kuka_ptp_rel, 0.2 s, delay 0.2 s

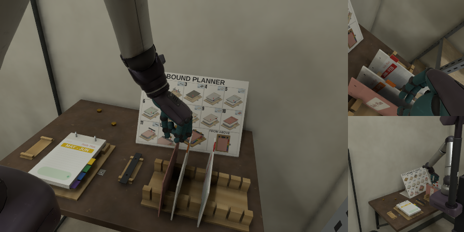R joints 51 38 36 113 107 -54 -52, 425 -238 224, 0 10 -99, -8 -99 -10, 12, tips 14 34 124, 23 60 125, 6 61 125, -10 41 66, -22 39 59. Torso joints 880. Base. Camera -56 -287 592, 84 9 -53, 15 -99 7

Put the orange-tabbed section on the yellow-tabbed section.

PTP_REL {A1 0.05, A2 0.33, A3 -0.27, A4 0.06, A5 -0.53, A6 0.24, A7 0.40}
GRIP(11.4)
